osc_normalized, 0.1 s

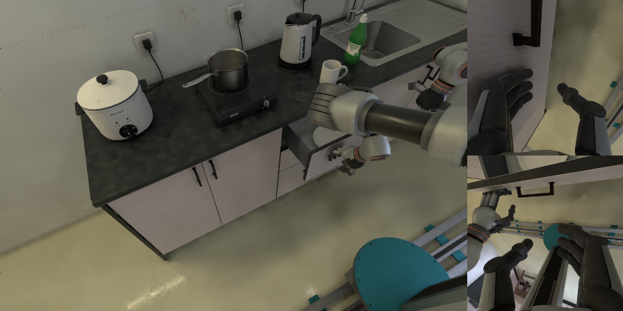R 420 -102 888, 0 37 -93, 0 -93 -37, 40, tips 0 -30 145, 23 28 147, 0 28 147, -23 29 147. L 479 117 726, 45 0 -89, -89 0 -45, 40, tips 0 30 145, 23 -28 147, 0 -28 147, -23 -28 147. Base. Camera 98 714 1605, 58 -20 -79, -44 -89 -9

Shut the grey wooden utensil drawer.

[0.000, 0.000, 0.000, 0.000, 0.000, 0.000, 0.37, 0.000, 0.000, 0.000, 0.000, 0.000, 0.000, 0.000, 0.000, 0.000, 0.000, 0.000, 0.000, 0.059, -0.006, 0.003, 0.000, -0.018, -0.002, 0.32, 0.000, 0.000, 0.000, 0.000, 0.000, 0.000, 0.000, 0.000, 0.000, 0.000, 0.000, 0.000, 0.000, 0.000, 0.000]
